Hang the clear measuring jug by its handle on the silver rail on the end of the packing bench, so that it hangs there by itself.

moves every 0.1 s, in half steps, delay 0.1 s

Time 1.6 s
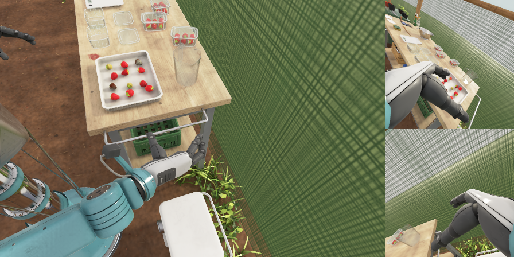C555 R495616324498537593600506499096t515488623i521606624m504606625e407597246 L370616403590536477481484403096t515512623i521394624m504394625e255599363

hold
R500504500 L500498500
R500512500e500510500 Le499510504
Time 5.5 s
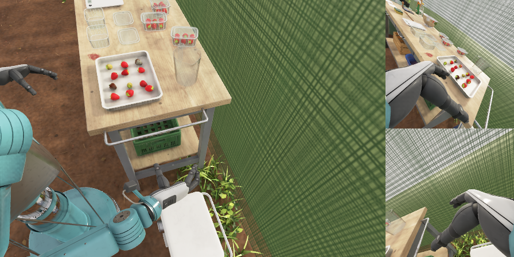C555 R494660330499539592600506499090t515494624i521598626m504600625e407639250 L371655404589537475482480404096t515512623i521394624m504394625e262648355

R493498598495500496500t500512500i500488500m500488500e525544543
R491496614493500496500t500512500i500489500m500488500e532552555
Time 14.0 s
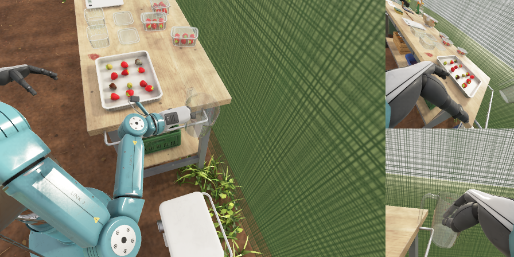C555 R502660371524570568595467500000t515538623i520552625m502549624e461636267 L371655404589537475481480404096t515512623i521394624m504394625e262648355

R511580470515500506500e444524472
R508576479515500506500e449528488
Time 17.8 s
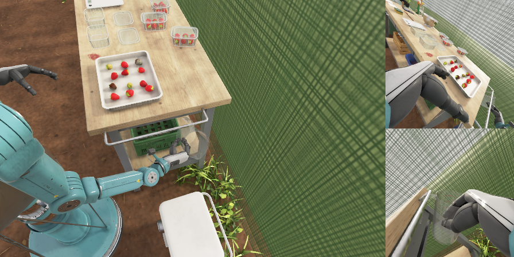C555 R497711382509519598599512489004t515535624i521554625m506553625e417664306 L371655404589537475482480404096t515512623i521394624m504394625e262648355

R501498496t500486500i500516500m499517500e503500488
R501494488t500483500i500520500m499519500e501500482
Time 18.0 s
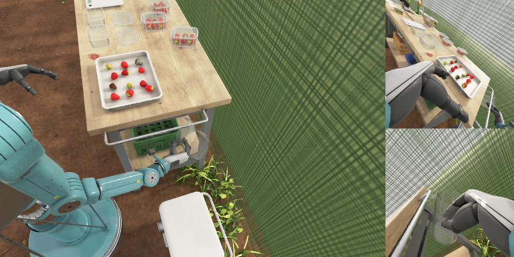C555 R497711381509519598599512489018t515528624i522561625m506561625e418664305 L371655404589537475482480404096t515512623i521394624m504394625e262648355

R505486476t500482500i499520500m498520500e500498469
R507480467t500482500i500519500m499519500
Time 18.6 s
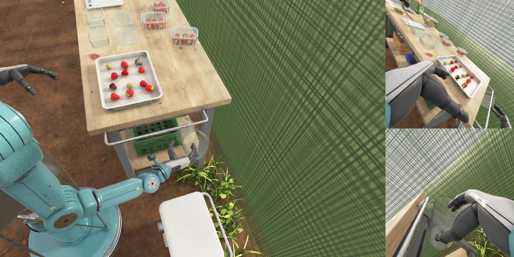C555 R500705370509520598599512489088t515495624i521598626m505597626e418662291 L371655404589537475481480404096t515512623i521394624m504394625e262648355

R509470440i500508499
R507470440
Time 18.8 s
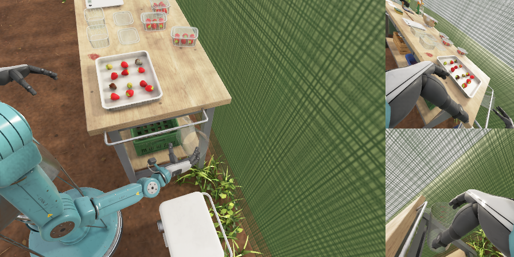C555 R500703366509520598599512489096t515489623i522603625m504604626e418661285 L371655404589537475481480404096t515512623i521394624m504394625e262648355

R506474441
R506478450
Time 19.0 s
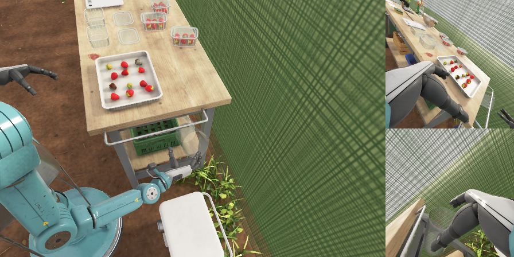C555 R501699358509520598599512489096t515488623i522604625m504606626e418659278 L371655404589537475481480404096t515512623i521394624m504394625e262648355

R506482462
R503490476
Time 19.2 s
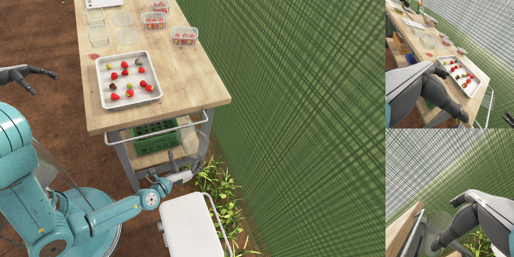C555 R502698354509520598599512489096t515488623i522604625m504607626e418657275 L371655404589537475481480404096t515512623i521394624m504394625e262648355

R501496490
hold
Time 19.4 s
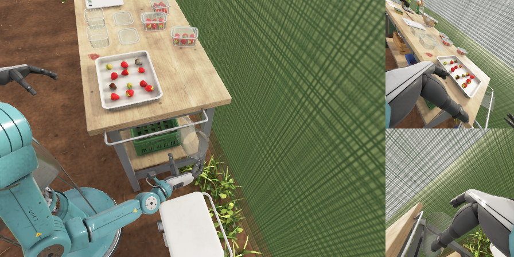C555 R502697352509519598599512489096t515488623i522604625m504607626e418657274 L371655404589537475482480404096t515512623i521394624m504394625e262648355

hold
hold
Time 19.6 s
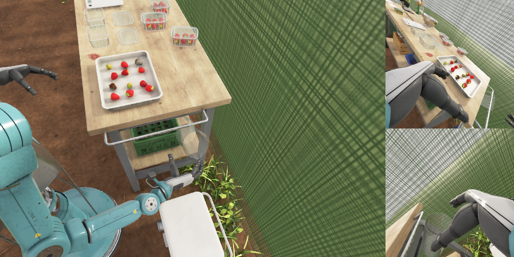C555 R502697352509519598599512489096t515488623i522604625m504607626e418657274 L371655404589537475482480404096t515512623i521394624m504394625e262648355

hold
hold
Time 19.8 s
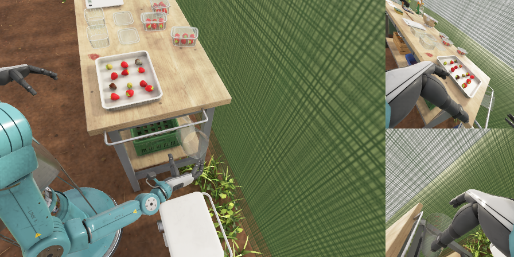C555 R502697352509519598599512489096t515488623i522604625m504607626e418657274 L371655404589537475482480404096t515512623i521394624m504394625e262648355

hold
hold
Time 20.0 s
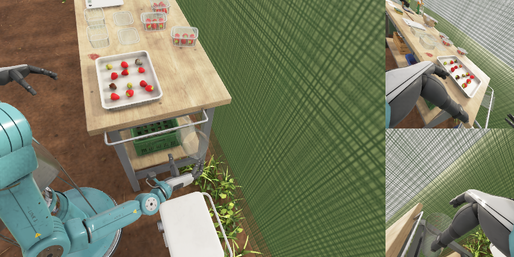C555 R502697352509519598599512489096t515488623i522604625m504607626e418657274 L371655404589537475482480404096t515512623i521394624m504394625e262648355

hold
hold
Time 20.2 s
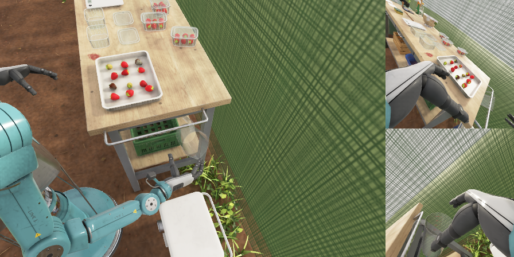C555 R502697352509519598599512489096t515488623i522604625m504607626e418657274 L371655404589537475482480404096t515512623i521394624m504394625e262648355

hold
hold
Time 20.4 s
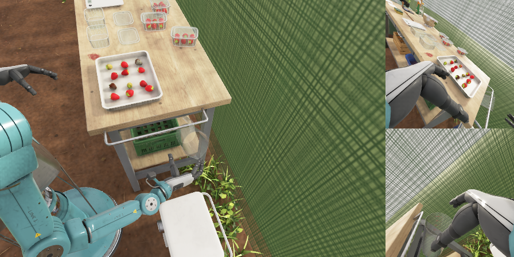C555 R502697352509519598599512489096t515488623i522604625m504607626e418657274 L371655404589537475482480404096t515512623i521394624m504394625e262648355

hold
hold
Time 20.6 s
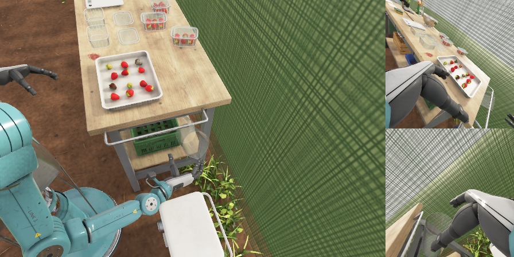C555 R502697352509519598599512489096t515488623i522604625m504607626e418657274 L371655404589537475482480404096t515512623i521394624m504394625e262648355

hold
hold
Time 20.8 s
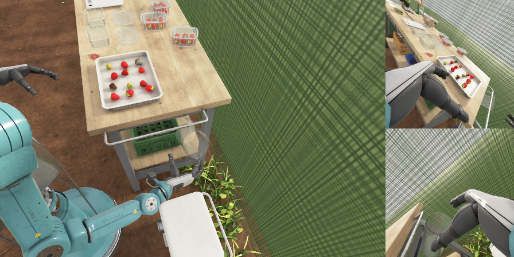C555 R502697352509519598599512489096t515488623i522604625m504607626e418657274 L371655404589537475482480404096t515512623i521394624m504394625e262648355

done
